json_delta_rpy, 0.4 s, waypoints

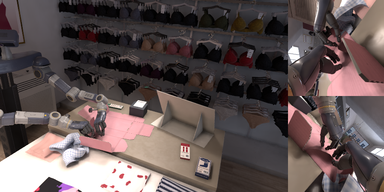R 714 23 39, 55 15 -82, 68 49 55, 8, tips 15 36 124, 24 59 125, 6 59 125, -10 40 66, -21 39 60. L 752 101 25, 53 -11 -84, -14 97 -21, 10, tips 22 -34 125, 23 -59 125, 6 -59 125, -10 -40 66, -21 -39 59. Base. Camera 1460 -783 820, -40 82 -41, 88 46 7

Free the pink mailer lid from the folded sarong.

{"right": {"position": {"x": 0.8, "y": -0.3, "z": -0.6}, "rotation": {"roll": 0.0, "pitch": -0.1, "yaw": 0.0}, "grip": 0.11, "thumb": {"thumb_x": 0.0, "thumb_y": -2.9, "thumb_z": 0.0}, "index": {"index_x": 0.7, "index_y": 0.1, "index_z": -0.1}, "middle": {"middle_x": 0.8, "middle_y": 0.1, "middle_z": 0.6}, "ring": {"ring_x": 0.0, "ring_y": 0.2, "ring_z": 0.1}, "little": {"little_x": 1.1, "little_y": 0.0, "little_z": 0.2}}, "left": {"position": {"x": -18.5, "y": 3.5, "z": 22.9}, "rotation": {"roll": 0.0, "pitch": 0.2, "yaw": 0.4}, "thumb": {"thumb_x": -6.2, "thumb_y": -0.6, "thumb_z": 0.0}, "index": {"index_x": 0.6, "index_y": 0.6, "index_z": 0.2}, "middle": {"middle_x": 0.0, "middle_y": 0.6, "middle_z": 0.2}, "ring": {"ring_x": -0.1, "ring_y": -0.5, "ring_z": -0.5}, "little": {"little_x": 0.2, "little_y": 0.0, "little_z": 0.1}}}
